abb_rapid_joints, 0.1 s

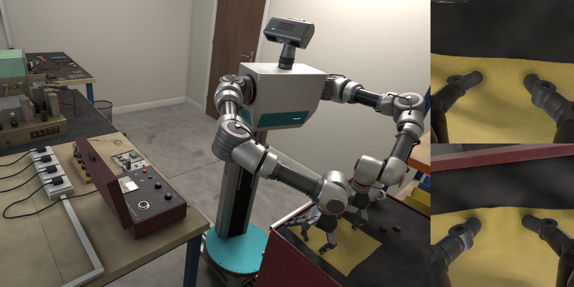R joints 85 29 -99 76 -92 76 33, 609 -156 978, 3 1 -100, -97 -25 -3, 43, tips 0 -32 145, 23 103 129, 0 29 145, -23 103 129. L joints 99 12 -122 79 -76 62 76, 559 44 978, 3 1 -100, 97 25 3, 43, tips 0 32 145, 23 -103 129, 0 -29 146, -23 -103 129. Torso joints 801. Base. Camera 1052 -792 1682, -78 39 -48, 39 92 11
T_ROB_R: MoveAbsJ [84.9,29.2,-99.3,75.7,-92.5,75.9,32.8], vmax, fine, tool0;
T_ROB_R: g_MoveTo 43.2;
T_ROB_R: Set_thumb [0.0,-32.3,144.9];
T_ROB_R: Set_index [23.0,103.3,128.6];
T_ROB_R: Set_middle [0.0,28.6,145.4];
T_ROB_R: Set_ring [-23.0,103.3,128.6];
T_ROB_L: MoveAbsJ [98.7,12.4,-122.5,79.1,-76.1,62.1,75.7], vmax, fine, tool0;
T_ROB_L: g_MoveTo 43.3;
T_ROB_L: Set_thumb [0.0,32.4,144.8];
T_ROB_L: Set_index [23.0,-102.8,129.1];
T_ROB_L: Set_middle [0.0,-28.5,145.5];
T_ROB_L: Set_ring [-23.0,-102.8,129.1];
Set_torso [800.9];
Set_base [0.0,0.0,0.0];

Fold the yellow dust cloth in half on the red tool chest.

T_ROB_R: MoveAbsJ [84.7,29.5,-99.5,76.3,-92.8,75.5,33.2], vmax, fine, tool0;
T_ROB_R: g_MoveTo 35.9;
T_ROB_R: Set_thumb [0.0,-27.3,144.9];
T_ROB_R: Set_index [23.0,102.3,128.6];
T_ROB_R: Set_middle [0.0,26.6,146.4];
T_ROB_R: Set_ring [-23.0,102.3,128.6];
T_ROB_L: MoveAbsJ [98.6,12.2,-122.7,79.3,-76.5,61.7,76.3], vmax, fine, tool0;
T_ROB_L: g_MoveTo 36.3;
T_ROB_L: Set_thumb [0.0,27.7,144.7];
T_ROB_L: Set_index [23.0,-101.8,129.1];
T_ROB_L: Set_middle [0.0,-26.6,146.5];
T_ROB_L: Set_ring [-23.0,-101.8,129.1];
Set_base [-0.1,0.0,0.0];
